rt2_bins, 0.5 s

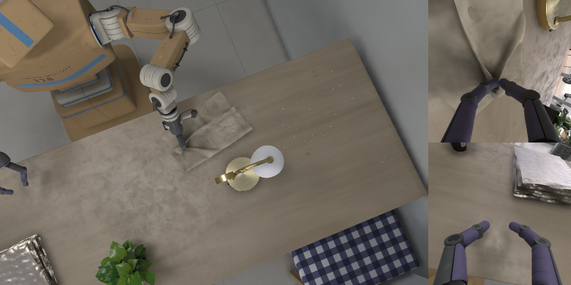R 504 -214 870, 67 2 -74, 16 -98 12, 34, tips 0 -26 146, 0 25 147. L 558 343 782, 57 -2 -82, 82 5 57, 0, tips 0 7 147, 0 -9 148. Camera 772 382 1937, -16 6 -99, 37 93 0

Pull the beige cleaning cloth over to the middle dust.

0 128 128 128 128 128 128 186 128 128 128 128 128 128 137 65 128 108 134 125 255 128 128 128 128 128 128
